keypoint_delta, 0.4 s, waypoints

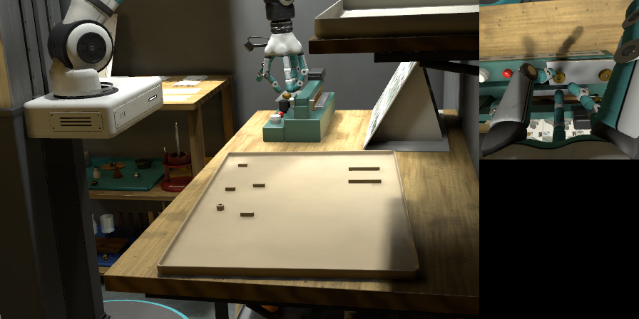R 109 339 1818, 4 100 -1, 94 -3 33, 32, tips 0 -24 147, 113 -37 129, 14 20 146, -14 20 146, -113 -37 129. Base. Camera 438, -2 29 96, 100 6 0

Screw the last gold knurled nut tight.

R498516500502500493505498508t500500500i499500501m500500500r501500500l500500500 B500500500
